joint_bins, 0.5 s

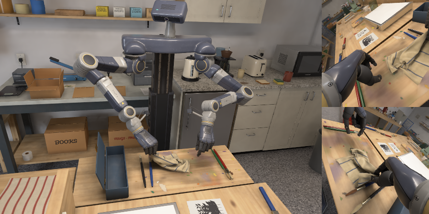R joints 53 96 -135 105 8 -4 90, 447 -160 73, 0 17 -98, 79 60 11, 0, tips 15 42 124, 16 56 127, 7 45 63, -10 42 56, -22 42 51. L joints 50 58 -101 106 32 -58 59, 469 69 84, -3 -20 -98, -98 21 -1, 20, tips 15 -23 124, 15 -72 126, 6 -43 74, -10 -40 66, -21 -39 60. Torso joints 665. Base. Camera 1336 -342 777, -87 21 -44, 21 98 5

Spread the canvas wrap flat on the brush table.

128 128 128 128 128 128 128 1 128 128 128 128 128 128 128 128 128 128 128 128 128 128 128 112 114 133 138 97 91 173 53 128 128 128 128 128 128 128 128 128 128 128 128 128 128 128 128 128 128 128
